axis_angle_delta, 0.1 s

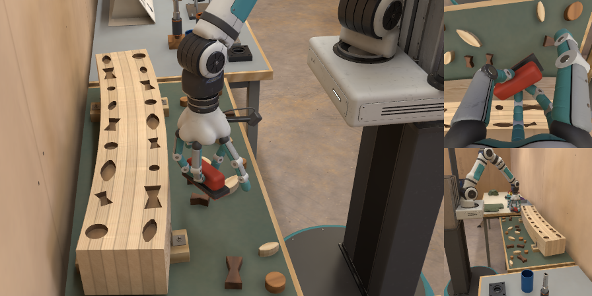R 479 262 177, 0 0 -100, 86 51 0, 29, tips 0 -24 146, 92 -30 144, 11 18 146, -12 18 146, -96 -31 143. Base. Camera 580 1144 826, -13 -82 -56, -99 15 0

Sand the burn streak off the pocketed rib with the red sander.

position: 4.7 0.6 2.8; rotation: -0.01 0.01 -1.00 10.5; gripper: 1.4; thumb: 0.0 2.5 -1.5; index: -0.2 0.1 0.1; middle: -1.0 -2.1 -1.3; ring: 0.9 -1.8 -1.1; little: -0.3 -0.1 -0.3
base: 0.0 0.0 0.0
